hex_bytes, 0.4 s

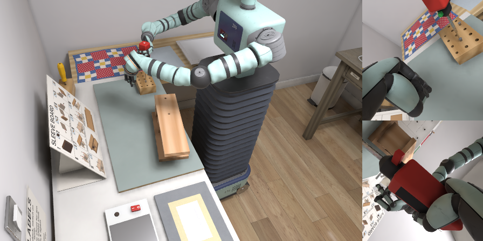R -170 755 1223, -62 8 -78, 78 -6 -63, 5, tips 13 31 101, 17 54 102, 3 44 96. L -198 848 1086, 6 100 -8, 58 -9 -81, 0, tips 18 -37 68, 15 -40 105, 5 -37 62. Base. Camera 1867, 3 70 71, 100 -5 0

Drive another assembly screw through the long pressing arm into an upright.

83F7E87FE800800800FFF800800800800800800800800800800800800800800800FFF800800800800800800800800800800800800
